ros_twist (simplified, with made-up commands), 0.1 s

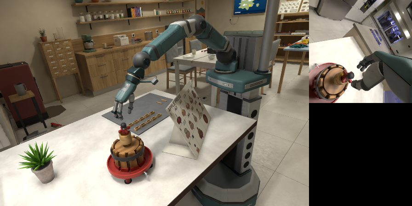R 787 152 294, 10 -16 -98, 90 43 2, 40, tips 15 19 125, 24 74 125, 7 75 126. Base. Camera 952 849 656, -37 -83 -42, -89 44 -9

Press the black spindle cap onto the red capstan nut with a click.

twist: {linear: {x: -0.151, y: -0.046, z: 0.118}, angular: {x: 0.00, y: 0.00, z: 0.00}}
gripper: {position: 0.041}
thumb: {thumb_x: 0.000, thumb_y: 0.000, thumb_z: 0.000}
index: {index_x: 0.000, index_y: 0.000, index_z: 0.000}
middle: {middle_x: 0.000, middle_y: 0.000, middle_z: 0.000}
cmd_vel: {linear: {x: 0.000, y: 0.000}, angular: {z: 0.00}}
